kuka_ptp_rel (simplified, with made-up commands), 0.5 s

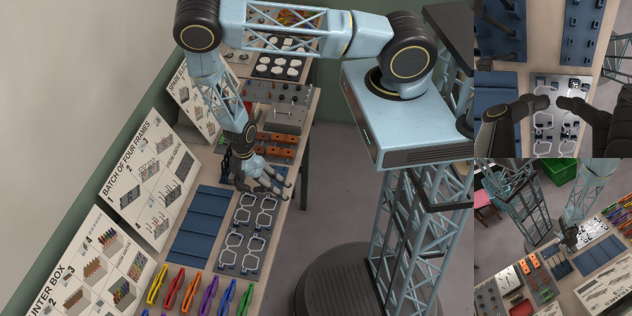R joints 5 73 -14 120 -63 -16 -108, 444 -138 59, -9 4 -100, -93 35 10, 9, tips 0 -17 158, 30 123 159, 0 15 160, -30 125 157. Torso joints 857. Camera 532 1026 1390, -3 -71 -71, -99 11 -7

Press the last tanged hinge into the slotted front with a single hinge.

PTP_REL {A1 6.60, A2 2.16, A3 -6.89, A4 0.85, A5 -2.90, A6 -6.58, A7 -7.12}
GRIP(8.8)
SET_torso({t1 -2.5})
